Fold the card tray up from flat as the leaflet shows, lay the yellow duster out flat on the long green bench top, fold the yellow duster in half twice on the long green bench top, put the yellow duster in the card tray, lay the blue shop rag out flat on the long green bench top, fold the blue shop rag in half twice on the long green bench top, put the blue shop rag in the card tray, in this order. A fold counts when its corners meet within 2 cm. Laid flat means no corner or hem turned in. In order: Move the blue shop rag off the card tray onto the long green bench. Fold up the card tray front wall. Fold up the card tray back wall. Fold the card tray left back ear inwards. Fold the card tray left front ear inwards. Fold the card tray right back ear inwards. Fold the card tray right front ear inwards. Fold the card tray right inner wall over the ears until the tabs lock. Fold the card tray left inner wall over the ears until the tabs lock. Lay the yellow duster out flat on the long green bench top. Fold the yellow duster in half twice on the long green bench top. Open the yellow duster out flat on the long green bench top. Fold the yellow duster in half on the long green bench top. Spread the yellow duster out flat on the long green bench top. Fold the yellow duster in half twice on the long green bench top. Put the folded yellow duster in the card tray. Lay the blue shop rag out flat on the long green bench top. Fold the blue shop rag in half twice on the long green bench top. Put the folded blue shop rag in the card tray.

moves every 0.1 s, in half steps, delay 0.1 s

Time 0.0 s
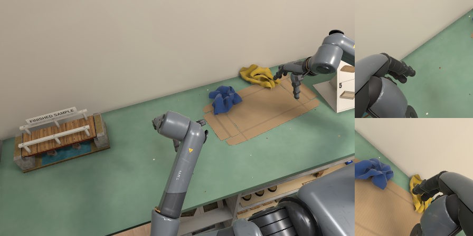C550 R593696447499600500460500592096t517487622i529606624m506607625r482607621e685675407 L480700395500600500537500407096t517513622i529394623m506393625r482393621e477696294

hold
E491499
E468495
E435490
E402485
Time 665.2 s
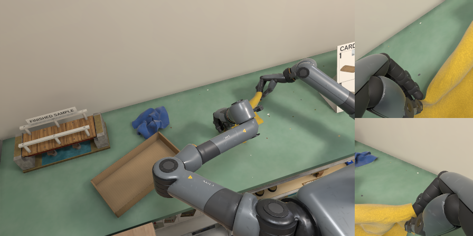C550 R576733469455578458431499573000t515539624i524548624m506548625r487547621e670711402 L534736429504600492550491414000t517460622i524445625m506446624r487452621e482678344

R484522532 L482526534499500497500
R484522532 L482524534498500499500
R484522532 L481520535498500499500
R486520533 L483518536498500499500
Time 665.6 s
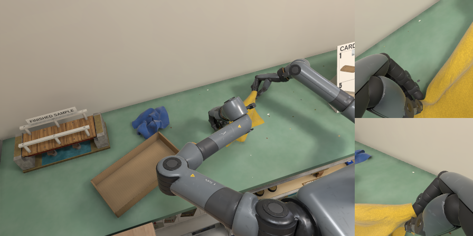C550 R572738476454578458431499573000t515539624i524548624m506548625r487547621e663710405 L530741437506599490549489414000t517460622i524445625m506446624r487452621e485681347

R487516531 L483514536499500497500e515500517
R486514529 L484512532497500497500
R490510524 L487508525
R493508517 L491506516
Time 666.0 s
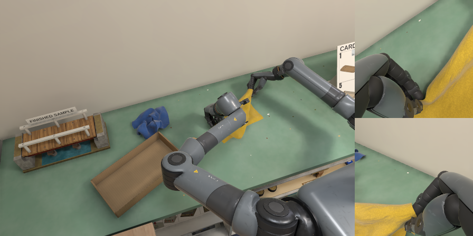C550 R569742483454578458431499573000t515539624i524548624m506548625r487547621e654706408 L527745444508599488549486414000t517460622i524445625m506446624r487452621e488681350

L494502508
R497500501
hold
L501498498
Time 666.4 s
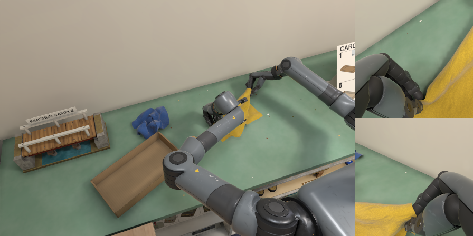C550 R569743485454579458432499573000t515539624i524548624m506548625r487547621e651705409 L526745446508599488549486414000t517460622i524445625m506446624r487452621e489682351

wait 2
Rt503519493i499492497m500496498r500502500 L500500500t502491496i499507497m500502499r500498500
Rt502504497i500505500m500507499r499508500 Lt501501499i500498499m500495500r499492500
Rt502488499i502518501m500522502r498518501 Lt500513501i501488500m500487501r498482500
Rt502482500i502518500m500522500r498520500 Lt500517501i501485500m500486500r498478501
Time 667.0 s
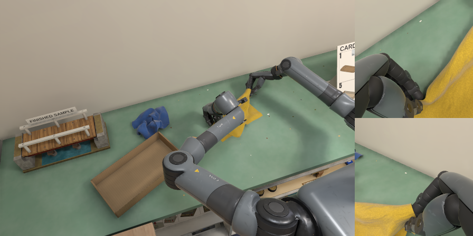C550 R569743485454579458432499573000t515539624i524550625m506550625r487550621e651705409 L526745446508599488549486414000t517460622i524445624m506445624r487449621e489682351

Rt501480500i502521499m500517499r499514500 Lt500515502i501487501m500488501r499486500
Rt500489500i501512499r499509499 Lm500494500
Rt500496500i501506500r499506500 Lr500499499
Rm500501500r500504500
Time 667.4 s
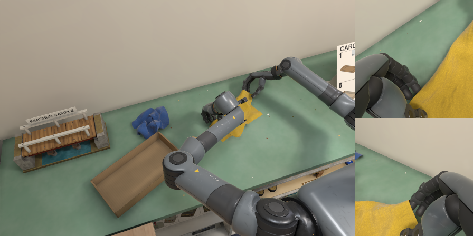C550 R569743485454579458432499573034t517521623i526572624m506572624r485569621e651705409 L526745446508599488549486414029t517476624i526430625m506431625r485430621e489682351

hold
hold
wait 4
R508496506 L500494500t500505500i500495500m500495500r500495500
R517494511 L500490500t500507500i501493500m500493500r499493500
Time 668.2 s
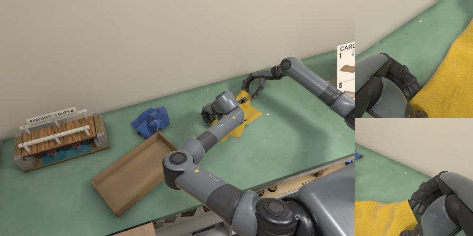C550 R569743485454579458432499573036t517520624i526573624m506573624r485573621e651705409 L526745446508599488549486414030t517477624i526430625m506430625r485430621e489682351

R523490518 L498484499
R528488520 L499480497
R531484519502502496500 L499478497
R529478514506502492500 L498478495m500499500
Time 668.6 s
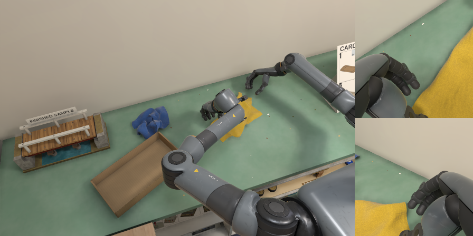C550 R574740489454579458432499573036t517520624i526573624m506573624r485573621e652703411 L525741445508599488549486414044t517483624i526423625m506423625r485423621e488680351

R523470501512504486500 L499478493
R517466490517508479500 L498478490501500503500
R514466482519508475500 L499480487503502503500
R511466479518508477500 L500484485504502502500
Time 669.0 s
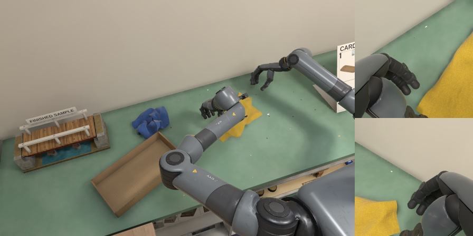C550 R579734489463588469435500576036t517520624i526573624m506573624r485573621e658702410 L525737444506599489549487414044t517484624i526423625m506422625r485423621e487679350

R503476471517508479500 L499488482504500502500
R497484464517508479500 L500490480504500502500
R493494458512506481500 L500490480503502503500
R490496457511506485500 L500490480505502504500e487488484
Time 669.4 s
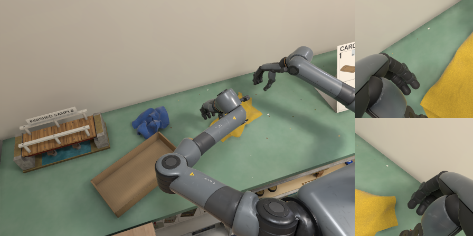C550 R580730483477596483440500580036t517520624i526573624m506573624r485573621e666702408 L525734440505600492549491413044t517484624i526423625m506422625r485423621e484678347

R490500457511506485500 L500492480
R488500456509506484500e512500498 L500492478504502502500
R489500459509506484500 L500490478505502504500
R489500459511506485500 L500490480505500504500
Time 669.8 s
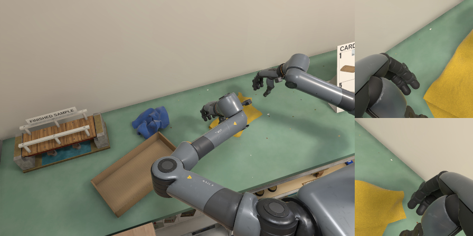C550 R578730474487599491444500583036t517520624i526573624m506573624r485573621e669703407 L525732436502600495547495412044t517484624i526423625m506422625r485423621e482676343

R490500461510506487500 L499492482504500502500
R491502464507504488500 L501494483504502502500
R493500471505502489500 L499494487
R495500481503502493500 L499496491502500501500
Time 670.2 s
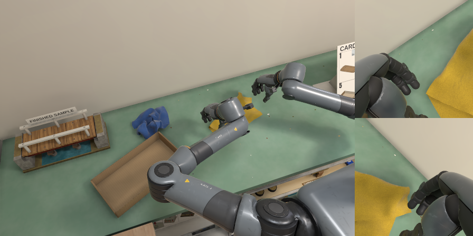C550 R577730466497600498447500585036t517520624i526573624m506573624r485573621e670704406 L524730432500600499547499412044t517484624i526423625m506422625r485423621e480676340

R497500492 L500498496
R499500497
hold
hold
R497508501500498500500t500495500i500505500m500505500r499505500 L502506501500498500500t500501500i500499500r500499500
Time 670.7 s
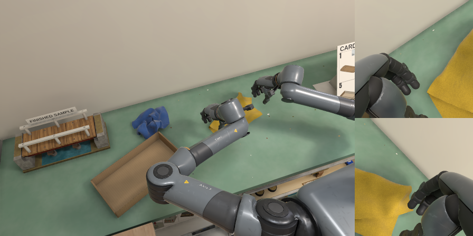C550 R576729464499600499448500585036t517520624i526573624m506573624r485573621e669704406 L524730431500600499547499412044t517484624i526423625m506422625r485423621e479675338

R494516504500496500500 L506514502500496500500
R490526504500494500500 L509524504499492502500
R486532507500494500500 L511530505501490503500
R487536505500494500500 L511534505502490501500
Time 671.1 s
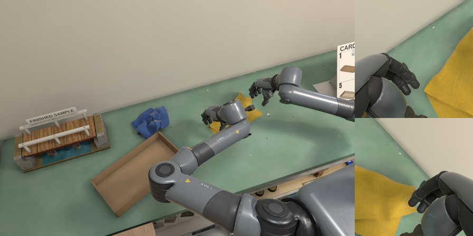C550 R575733465499600499445500584045t517516624i526578625m506578624r485578621e668705406 L526734432500600499551499414046t517484624i526422625m506422625r485422621e480677340

R489536506500494500500 L509534504500490500500e512514514
R492536503500496500500 L507532503500492500500
R493534501500496500500 L506532502
R496534500 L504532500500498500500
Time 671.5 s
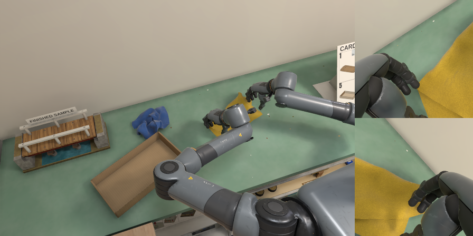C550 R572741466499600498442501581045t517516624i526578625m506578624r485578621e666706405 L527741433499600499556500417046t517484624i526422625m506422625r485422621e483681343

R497528501 L502526501
R497524501502500501500 L500522500
R498518499 L501516498
L501508498
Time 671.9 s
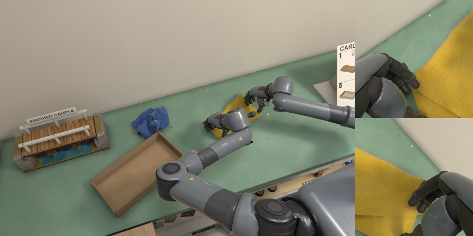C550 R572747467499600499441500581045t517516624i526578625m506578624r485578621e665709404 L528747433499600499557500418046t517484624i526422625m506422625r485422621e484684344

hold
hold
R502502501 L500502500
R502508501 L500508500
R500516500 L500516500
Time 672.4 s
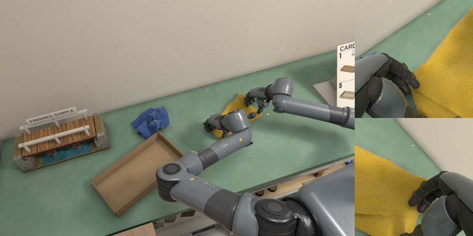C550 R572748467499600499441500581045t517516624i526578625m506578624r485578621e665709404 L528748433499600500557500418046t517484624i526422625m506422625r485422621e484685344

R500518500 L500516500
R500514500 L500514500
R501514498m500501501 L500512500
R500512500
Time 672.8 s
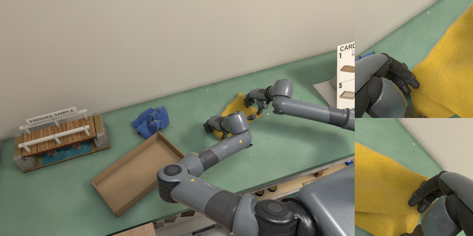C550 R572750466499600500441499581045t517516624i526578624m506578624r485578621e665710403 L528750433499600500557501418046t517484624i526422625m506422625r485422621e485686344

L500510500
hold
R500510500
hold
Ri500500501
Rm500501501
Rt500503500i500498500m500498501r500497500 Lt500497500i500503500m500503500r500503500
Rt500505500i499494500m500495500r500495500 Lt500495500i500505500m500505500r500505500
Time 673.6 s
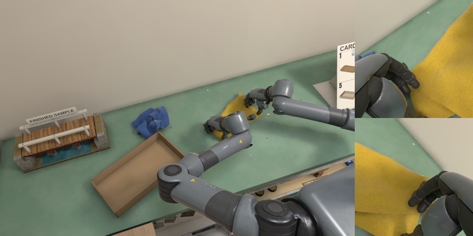C550 R572750466499600500441499581045t517516624i526577625m506578625r485578621e665710403 L528750433499600500557501418045t517484624i526422625m506422625r485422621e485686344

Rr500495500 Lm500505500
Rt500505500i499494500m500495500r501494500 L498508499t500495500i500505500m500505500r500505500
R502510501t500504500i499494500m500495500r501494500 Lt501495500i500505500m500505500r500505500
Rt500504500i499494500m500495500r501494500 Lt500495500i500505500m500505500r500505500
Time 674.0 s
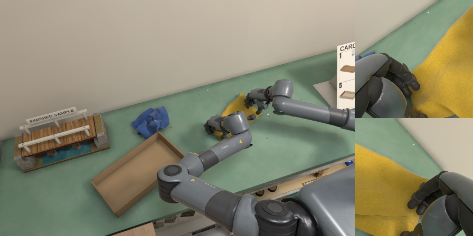C550 R572750466498600500441499581036t516520624i526572625m506572624r485571621e665710403 L528750433499600500557500418036t516480624i526426625m506428625r485428621e484686344

R502508501t500504500i499494500m500495500r501494500 Lt500495500i500505500m500505500r500505500
Rt500505500i499493499m500495500r501494500 L500510500t500495500i500505500m500505500r500505500
Rt500505500i499493499m500495500r501494500 Lt500494500i500505500m500505500r500505500
R502510501t500505500i499494500m500495500r501494500 L500508500t501494500i500505500m500505500r500505500
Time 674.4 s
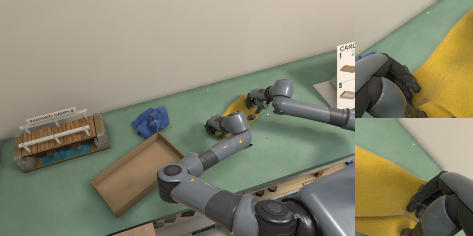C550 R572750466499600500441499581024t516524624i525565625m506566624r486564621e665710403 L528749433499600500557501418027t516476624i525431625m506435625r486434621e484686344

Rt500505500i500495500m500496500r501494500 Lt501494500i499505500m500505500r500505500
Rt500505500i500495500m500496500r501494500 Lt501494500i499505500m500505500r500505500
Rt501506500i499494500m500496501r501494499 Lt500494500i499506500m500505500r500505500
Rt501506500i499495500m500496501r501494499 Lt500493500i499506500m500505500r500505500
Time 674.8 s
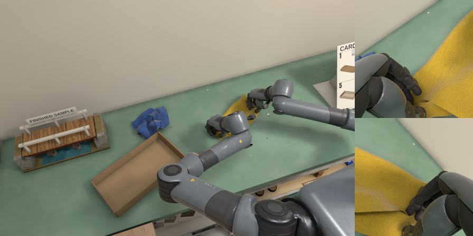C550 R572750466499600500441500581014t516529624i525559625m506560624r487556621e665710403 L528749433499600500557501418015t517470624i525437625m506441625r486440621e485686344

R500508500t500506500i499494500m500495500r501494500 L498510499t500493500i499506500m500505500r500505500
Rt500507500i499493500m500494500 Lt500493500i499506500m500505500r500505500
Rt500507500i499493500m500495500r500496500 Lt500492499i499506500m500506500r500505500
Rt500508499i499493498m500495500 L498510499t500491499i499507500m500506500r500505500
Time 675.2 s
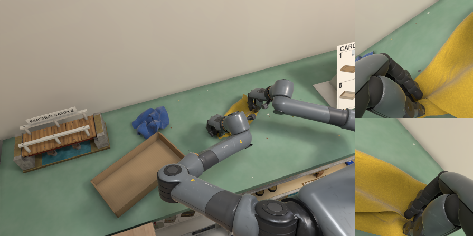C550 R572750466499600500441499581004t516534625i524554626m506554625r487550621e665710403 L528749433500600500557501418004t517465625i524443625m506446625r487446621e484686344

R501510503t501509499i500497499m500494500 Lt500495499i499508499m500507499r500505500
R501510503t501507498i500495498m500499499 L498508499t501490497i500506498m500504498r500504500
Rt502515496i499492497m500497498 Lt502483495i499508497m500505497
Rt503522493i499488496m500495497 Lt503477493i499510496m500506497
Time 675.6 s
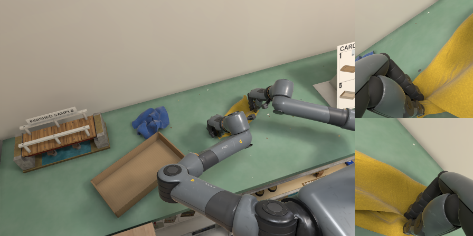C550 R572750466499600500441500581000t516535625i524551625m506551625r487548621e665710403 L528749432499600500557500418000t516464625i524449625m506449626r487451621e484686344

Rt503523492i499488495m500493497 Lt503476492i499510496m500507497
Rt503523492 L497510501
Lt503476492m500508496
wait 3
R501500503 L497500503
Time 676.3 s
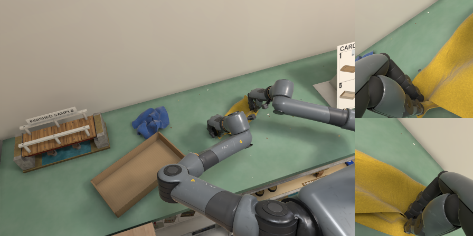C550 R572750466499600500441500581000t516537625i524552625m506551625r487548621e665710403 L528749432499600500557500418000t516463625i524449625m506449626r487452621e484686344

R501490503 L496490505498502499500i499511496
R499474502500502500500 L496476509
R500462500500504500500 L497464507501504498500
R501458498500504500500 L496458505
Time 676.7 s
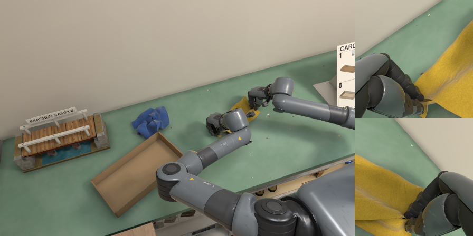C550 R572746467499600499442500582000t515539624i524552625m506550625r487548621e665709404 L527746434500600499556499417000t516462625i524448625m506449626r487452621e484685344

R501458498501504498500 L495458507500504500500
R499460502501504498500 L496460509500504500500
R497462501500504500500 L495460511500504500500
R498462499498504499500 L494460510500504500500
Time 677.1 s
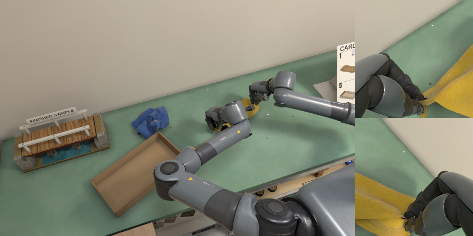C550 R572738467500600500445500583000t515539624i524552625m506550625r487548621e665707406 L526737435500600500553500415000t516462625i524448625m506449626r487452621e483681343

R500460500498504499500 L494460508500504500500
R499458502500504500500 L494460508500504500500e497476503
R499462502500504500500 L494462510500504500500
R499464502 L494464510500504500500
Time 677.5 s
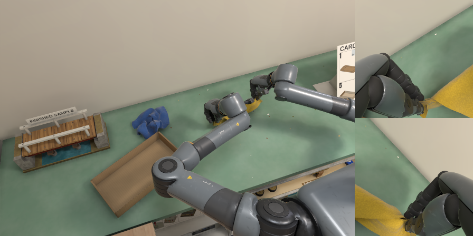C550 R572729467500600499447501585000t515539624i524552625m506550625r487548621e663704408 L525729437500600500551500414000t516462625i524448625m506449626r487452621e482677344

R499466502500502500500 L496468509
R497474501500502500500 L498474506500502500500
R497482501500502500500 L498482504
R500492500
